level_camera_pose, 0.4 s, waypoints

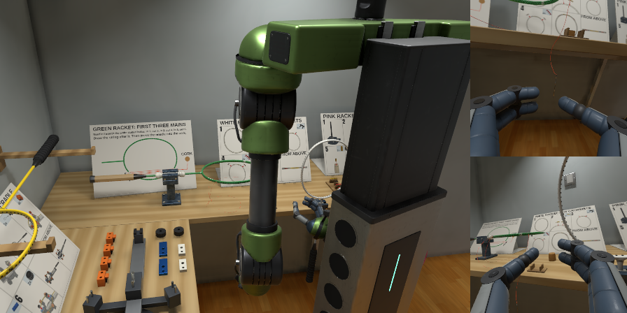R 266 696 1117, -44 -29 85, 89 0 46, 29, tips 0 -24 145, 12 22 146, -12 22 146. L 126 867 1114, -8 9 99, 100 0 8, 26, tips 0 22 129, 12 -21 130, -12 -21 131. Base. Camera 1561, 1 42 91, 100 -3 0
R566674529456471585589500546029t500500500i500500500m500500500 L531717529492509599600500508026t500500500i500500500m500500500 B500500500

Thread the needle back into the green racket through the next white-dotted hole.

R566674529456470585589500546029 L533716532492505600600500508015t500495500i500505500m500506499
